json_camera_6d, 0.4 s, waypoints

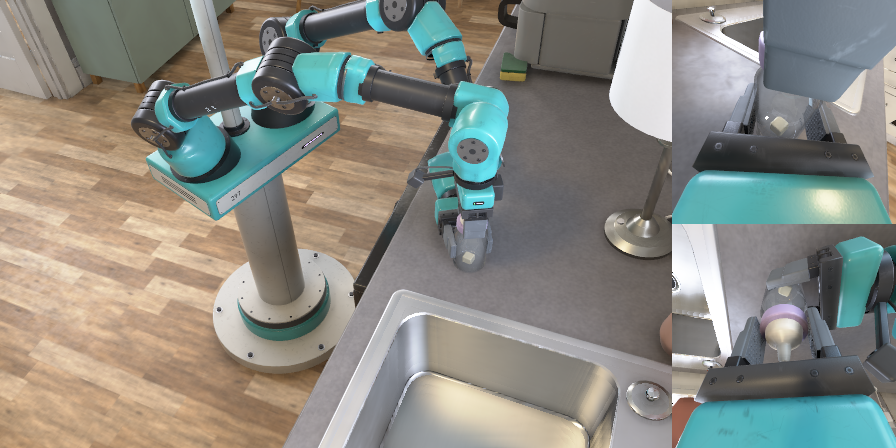R 246 -7 1138, 10 70 70, 0 -71 71, 52. L 254 40 1187, 9 77 -63, -99 13 1, 57. Camera 939, -10 -70 -70
{"right": {"position": [0.246, -0.007, 1.138], "rotation": [-0.995, 0.070, 0.067, -0.002, -0.706, 0.708], "gripper": 0.052}, "left": {"position": [0.254, 0.040, 1.187], "rotation": [-0.086, -0.622, -0.778, -0.992, 0.127, 0.009], "gripper": 0.057}}

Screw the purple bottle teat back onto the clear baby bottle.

{"right": {"position": [0.247, -0.006, 1.141], "rotation": [-0.653, -0.487, 0.580, 0.751, -0.516, 0.412], "gripper": 0.044}, "left": {"position": [0.254, 0.040, 1.187], "rotation": [-0.087, -0.624, -0.776, -0.992, 0.128, 0.009], "gripper": 0.049}}
